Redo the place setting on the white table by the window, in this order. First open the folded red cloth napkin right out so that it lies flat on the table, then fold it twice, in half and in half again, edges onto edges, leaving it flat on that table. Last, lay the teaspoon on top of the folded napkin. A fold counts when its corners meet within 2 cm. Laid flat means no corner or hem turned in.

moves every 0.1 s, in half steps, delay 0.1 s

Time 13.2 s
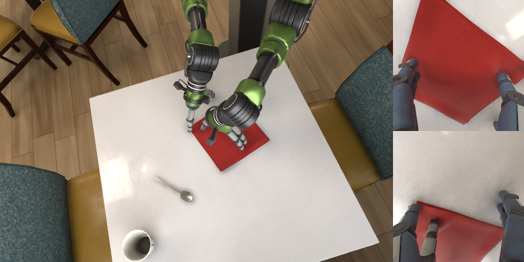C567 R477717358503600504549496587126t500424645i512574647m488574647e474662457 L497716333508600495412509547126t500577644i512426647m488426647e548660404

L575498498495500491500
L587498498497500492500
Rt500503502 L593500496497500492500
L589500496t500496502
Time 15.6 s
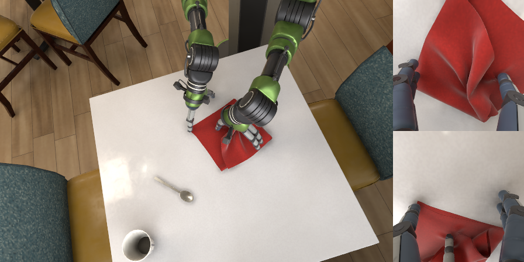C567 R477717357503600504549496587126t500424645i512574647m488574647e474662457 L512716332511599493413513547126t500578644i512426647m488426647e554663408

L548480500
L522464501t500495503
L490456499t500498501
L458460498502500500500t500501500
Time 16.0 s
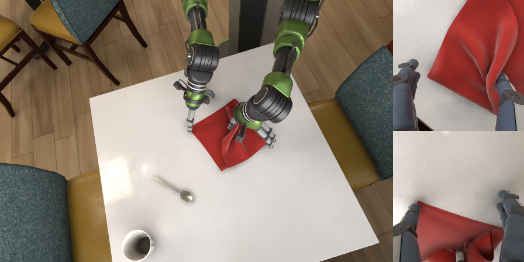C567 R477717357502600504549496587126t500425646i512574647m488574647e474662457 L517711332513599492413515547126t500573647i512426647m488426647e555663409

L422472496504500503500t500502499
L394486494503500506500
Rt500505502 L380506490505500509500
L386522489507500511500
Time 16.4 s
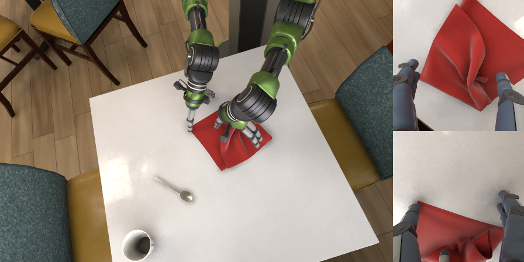C567 R477717357502600504549496587126t500425646i512574647m488574647e474662457 L501708330510599494413512547126t500575646i512426647m488426647e549660403

L424522492505500509500
L462512495
R501510506
hold
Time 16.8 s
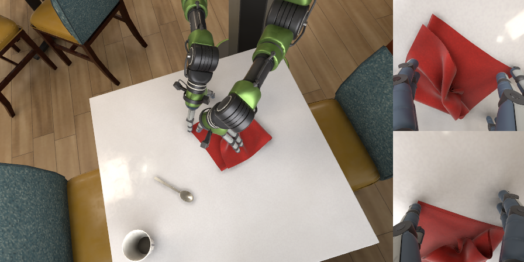C567 R476717357502600503549496587126t500425646i512574647m488574647e474662457 L492711329507600497412508547126t500575646i512426647m488426647e544657399

hold
Rt500504502
R501506506 L500502502
R501496506t500504501 L500514502
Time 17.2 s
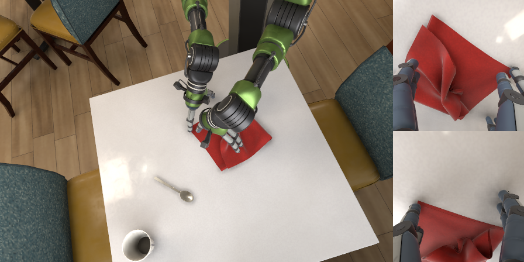C567 R477717357502600504549496587126t500425646i512574647m488574647e474662457 L491711329507600496412507547126t500575646i512426647m488426647e544657399

R501484506 L500526502
R504484513 L500530502
R508488519t500501501 L500524502
R509500521t500497499 L501516504
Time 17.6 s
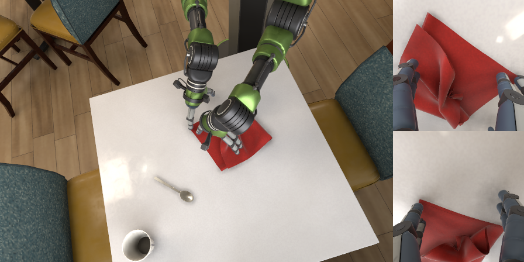C567 R477715358503600505549494587126t500429647i512574647m488574647e474662457 L491716329507600497412507547126t500575646i512426647m488426647e544657399

R508506517 L501508504
R505514511t500497499
R503520504 L500504502t500499500
R500516502
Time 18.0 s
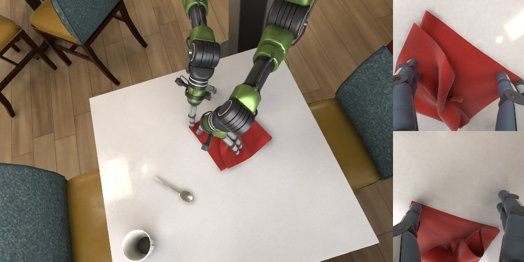C567 R478717361503600505549494587126t500424645i512574647m488574647e474663459 L492717329506600497412507547126t500576645i512426647m488426647e545657399

R499512504
Lt500498500
hold
Rt500502501
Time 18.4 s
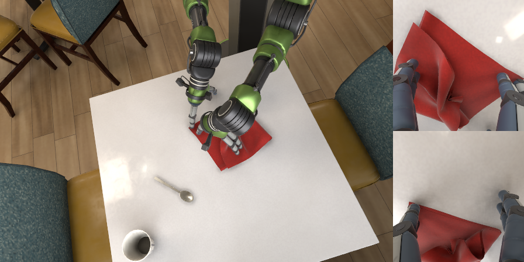C567 R478717361503600504549495587126t500423645i512574647m488574647e474663459 L491717329506600497412507547126t500576645i512426647m488426647e545657399

Rt500503501
Lt500498501
hold
hold
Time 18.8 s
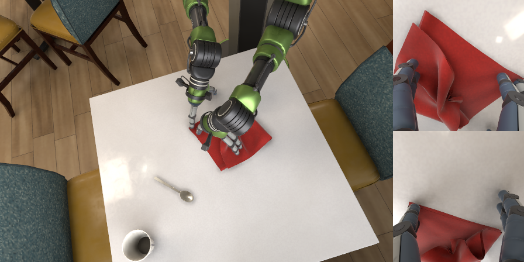C567 R478717361502600504549495587126t500424645i512574647m488574647e474663460 L491717329506600497412507547126t500576645i512426647m488426647e545657399

Rt500504501 L507500493497500496500
L513498482495500493500t500497502
L525496465495500491500t500497502
Rt500504502 L533496452495500489500
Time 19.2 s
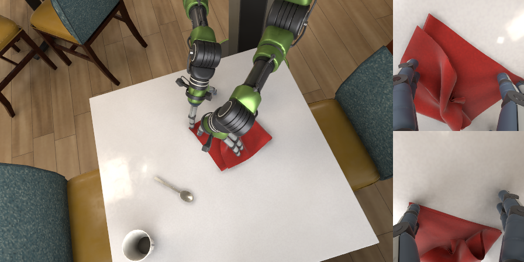C567 R478717361503600504549495587126t500424644i512574647m488574647e474663459 L493717326508600495412509547126t500578644i512426647m488426647e544656397

L540498443495500489500
Rt500505503 L542498439495498491500t500494503
L537496450
Rt500506503 L529488464t500492503
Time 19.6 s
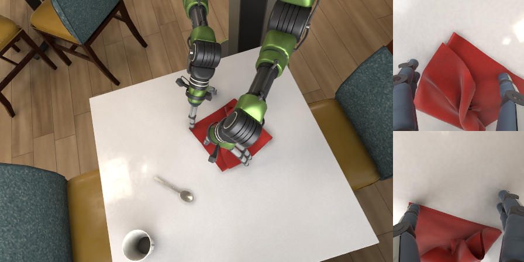C567 R478717361503600504549495587126t500424645i512574647m488574647e474663459 L499716318512599494413513547126t500578644i512426647m488426647e544653392

L517470480500500500500
R499510506 L509454491503500504500
L502458498503500506500t500502499
Lt500504499
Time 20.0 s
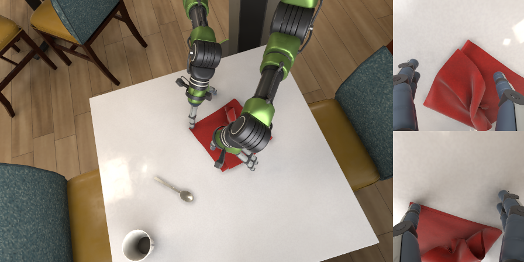C567 R478717360502600504549496587126t500425646i512574647m488574647e474663460 L502711314510599495412512547126t500571647i512426647m488426647e545652389

Lt500504499
Lt500502499
Rt500506502
R499508506 L497500506
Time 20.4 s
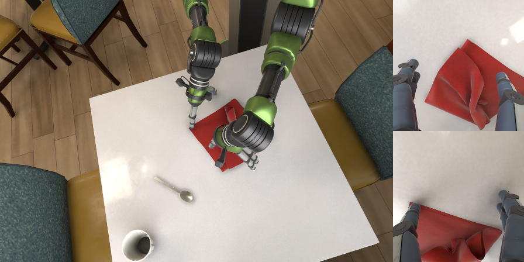C567 R478717360502600503549496587126t500425646i512574647m488574647e474663460 L502709314509599495412510547126t500575646i512426647m488426647e545652388

R499500506 L482502526
R499490508 L467504548500500502500
R499488506 L460510561502500502500
R499488506 L460512561
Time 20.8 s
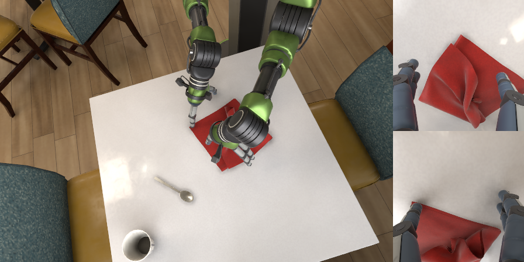C567 R478716361503600505549494587126t500429647i512574647m488574647e474663459 L498710320508600495412510547126t500575646i512426647m488426647e545654393

Rt500501500 L467520554502500502500
R497496506t500496499 L472524545501500504500
R497502504t500495498 L482526532
R497508504 L489524519
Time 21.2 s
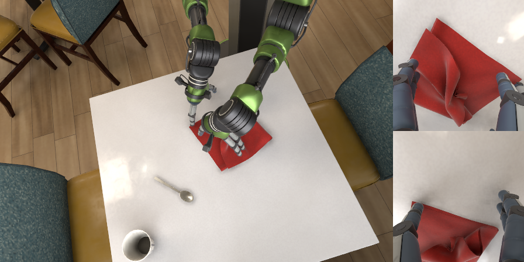C567 R478716362503600506549493587126t500427646i512574647m488574647e474663459 L492714328507600496412508547126t500575646i512426647m488426647e545657398

R499514504 L495520509
R499518504 L497516506
R499514504
hold
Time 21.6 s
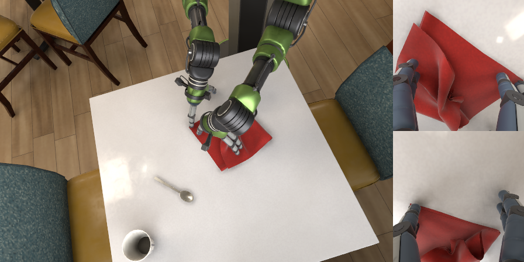C567 R478717361503600505549494587126t500424645i512574647m488574647e474663460 L491717329506600496412507547126t500575645i512426647m488426647e545657399

hold
hold
L505500491499500496500
Rt500502501 L513498482497500492500
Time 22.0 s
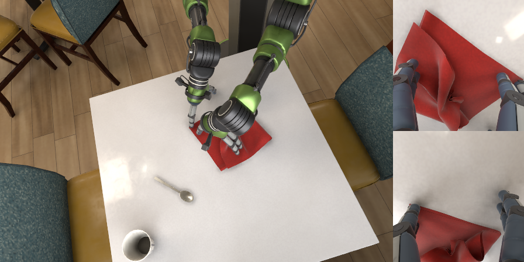C567 R478718362503600504549495587126t500424645i512574647m488574647e474663460 L492717329506600497412507547126t500576645i512426647m488426647e545657399

L523496465495500489500
L532496454493500491500
Rt500503502 L540498443493500491500t500496502
L542498441t500495503
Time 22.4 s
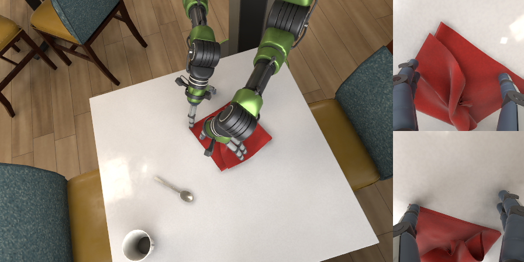C567 R478718361503600504549495587126t500423645i512574647m488574647e474663460 L496716322510599494413512547126t500579644i512426647m488426647e544655394

Rt500504502 L535494448497500494500t500494503
L527488463t500493503
Rt500504502 L515470480500500500500t500493503
Rt500504502 L509454493503500506500
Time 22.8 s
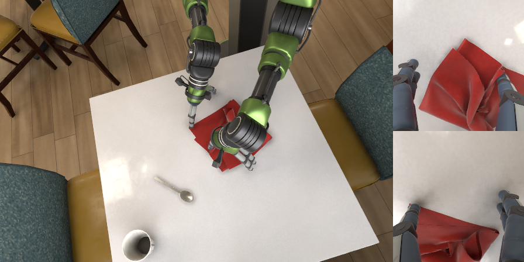C567 R478717361503600504549495587126t500424645i512574647m488574647e474663460 L502714314512599494413514547126t500573647i512426647m488426647e545652389

Rt500504502 L502458498t500501500
Lt500503499
hold
Rt500505502 Lt500501499
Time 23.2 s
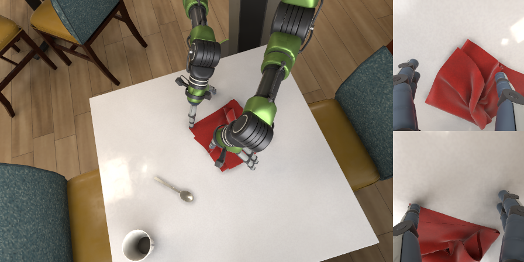C567 R478717361502600504549495587126t500424645i512574647m488574647e474663460 L502709314509599495413511547126t500574646i512426647m488426647e545652388

L500498502t500501499
Rt500505501 L500498502500498500500t500496499i500504500m500504500
R499504506t500505501 L495496509500492502500t500489500i500512500m500512500
R501498506 L488494517500486502500t500489500
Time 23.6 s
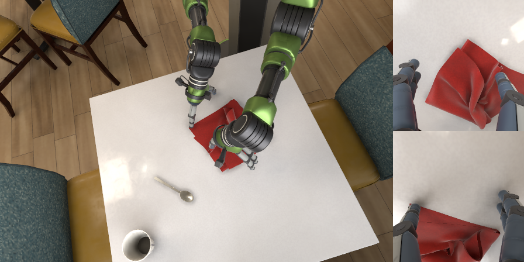C567 R478718361503600504549495587126t500424645i512574647m488574647e474663460 L502709314509599495412511547126t500572646i512429647m488429647e545652388

R501494504t500506502 L483494522500482502500t500489499i500510499m500510499
R499490504 L481494524500480502500t500490499i500510499m500510499
R499490504t500503501 L481494522499478504500t500489500i500511500m500511500
R500490502t500501501 L481494522499478504500t500488500i500512500m500512500
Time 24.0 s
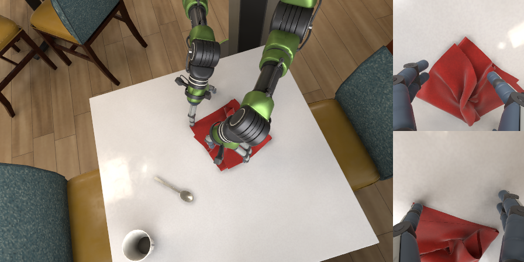C567 R478717362503600506549494587126t500429646i512574647m488574647e474663460 L499708317509600496408510537096t500557645i512444647m488444647e546654392

R500490502t500497500 L481496522500480502500t500488500i500512500m500512500
Rt500496499 L481496524500480502500t500488500i500512500m500511500
R500494502 L483498524500480502500t500488500i500512500m500512500
R500496500 L483498522499480504500t500488500i500512500m500512500
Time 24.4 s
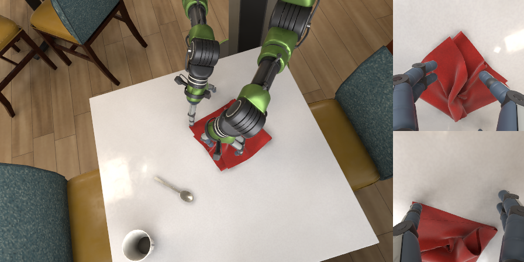C567 R478715362503600506549493587126t500426646i512574647m488574647e474663460 L496708321507600497403508525067t500542646i512458647m488458647e546656396

R503498496 L483498522500480502500t500488500i500512500m500512500
R505500495 L481498522500480502500t500488500i500512500m500512500
R505502493 L481498522500480502500t500495499i500504499m500504499
R503502494 L483500522500478502500t500485496i500512497m500512497
